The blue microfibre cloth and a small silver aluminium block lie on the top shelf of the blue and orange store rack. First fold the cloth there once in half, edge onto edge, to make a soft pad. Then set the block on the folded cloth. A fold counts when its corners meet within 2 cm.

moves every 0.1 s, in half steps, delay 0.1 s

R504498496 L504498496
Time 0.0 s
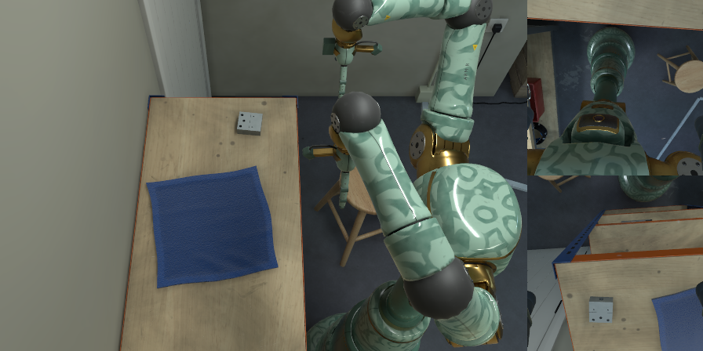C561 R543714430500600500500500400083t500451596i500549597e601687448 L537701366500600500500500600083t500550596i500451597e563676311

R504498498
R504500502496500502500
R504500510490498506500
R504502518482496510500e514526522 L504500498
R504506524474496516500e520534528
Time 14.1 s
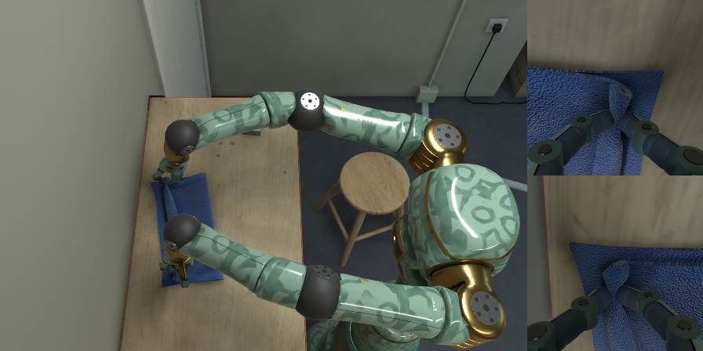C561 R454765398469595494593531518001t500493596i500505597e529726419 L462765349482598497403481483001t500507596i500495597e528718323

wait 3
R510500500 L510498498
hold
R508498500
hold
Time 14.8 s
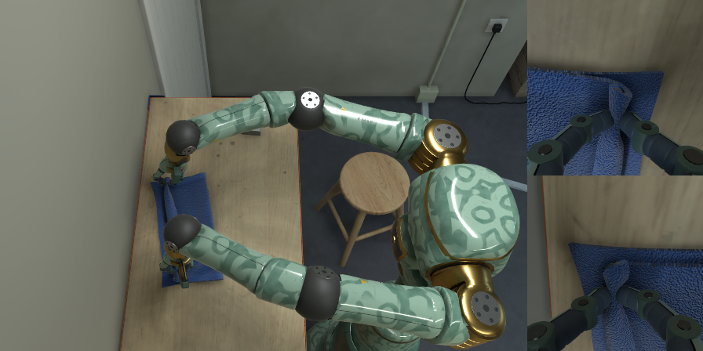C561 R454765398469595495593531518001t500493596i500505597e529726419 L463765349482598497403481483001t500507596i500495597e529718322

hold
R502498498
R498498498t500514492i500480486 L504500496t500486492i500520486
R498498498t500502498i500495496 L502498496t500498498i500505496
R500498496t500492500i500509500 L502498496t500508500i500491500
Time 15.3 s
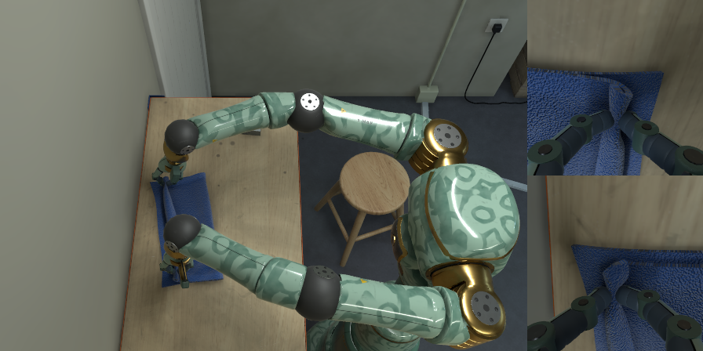C561 R453765398469595495593531517002t500493596i500505597e528727417 L462765349482598497403481483002t500507596i500494597e528718323

R500496498t500490500i500511500 L502498498498500502500t500510500i500489500
R500496498498502502500t500490501i500512501 L500498498498498504500t500510501i500488501
R498496496498502508500t500496500i500506500 L496496496498498508500t500504500i500494500
R494496496498500512500i500502500 L492496494498500510500i500498500
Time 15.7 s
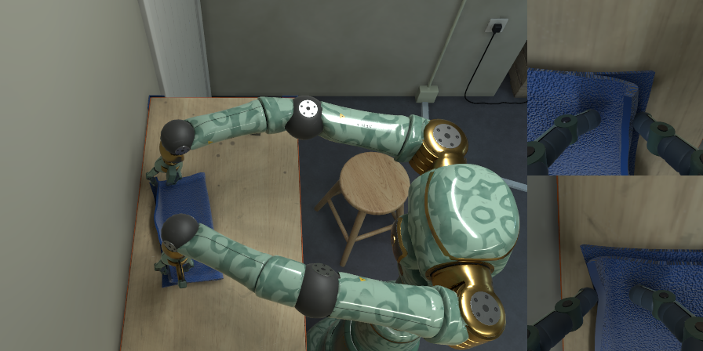C561 R451764398468595494593532516022t500483596i500516597e528727415 L461765349480598496404479482022t500517596i500484597e528719324

R492494496498500512500t500501500 L492496494498502512500t500499500e494518504
R492492496498500510500 L490494494498500512500e496520504
R494484496500500506500 L494484494
R500474498 L500474494
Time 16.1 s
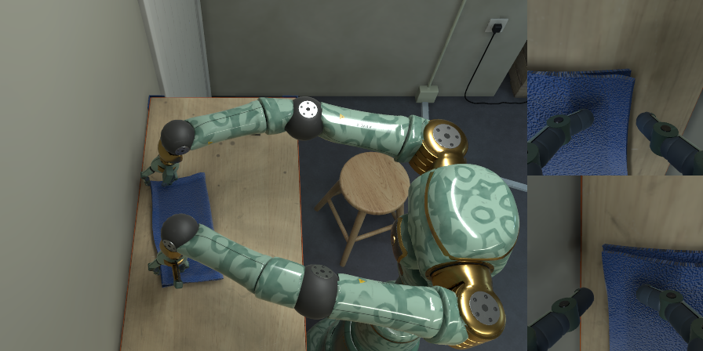C561 R448763398461592493590540516022t500483596i500517597e527727412 L457764348472596494406472483022t500517596i500483597e528721324

R508466510 L510466486
R514460520 L520462478
R516472516 L520472482
R512488504500500502500
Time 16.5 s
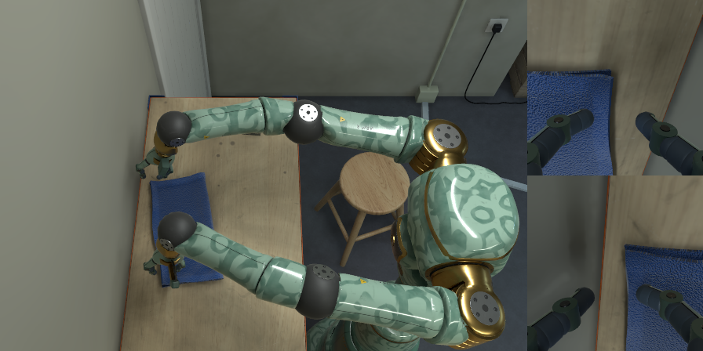C561 R447756400461592493590540516022t500483596i500517597e528724412 L458757345472596494406471483022t500517596i500483597e529716321

R510500500
hold
hold
hold
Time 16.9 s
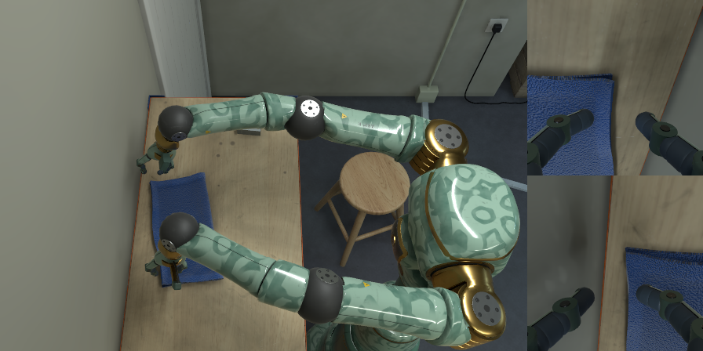C561 R447756401460591493590540516022t500483596i500517597e528724413 L458756345472596494406471483022t500517596i500483597e529716321

hold
R512498498
R512498498
hold
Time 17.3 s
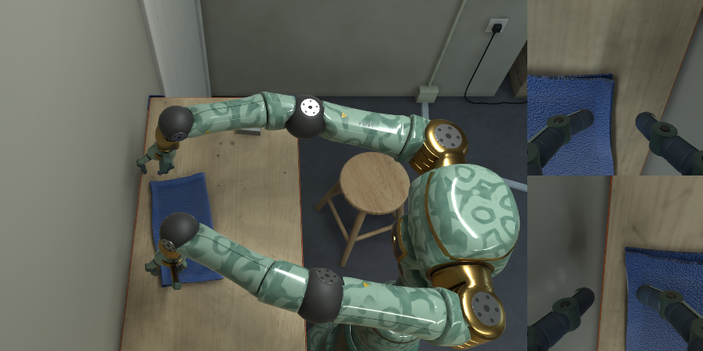C561 R448756400460591493590541516022t500483596i500517597e528724413 L458756345472596494406471483022t500517596i500483597e529716321

hold
R526498512504488498500t500494500i500506500 L518494496502500498500
R544498528510476496500t500482500i500518500 L532488492502500494500
R562496544514464496500t500475500i500525500 L546480490502500492500
